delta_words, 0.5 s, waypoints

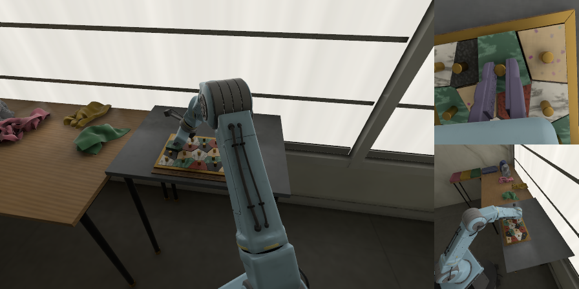R -168 556 690, -56 82 8, 12 -1 99, 12. Base. Head -27 40. Camera 1446, 0 64 77, 100 0 0

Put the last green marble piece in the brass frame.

R right 1 down 11 close 5 B500500500
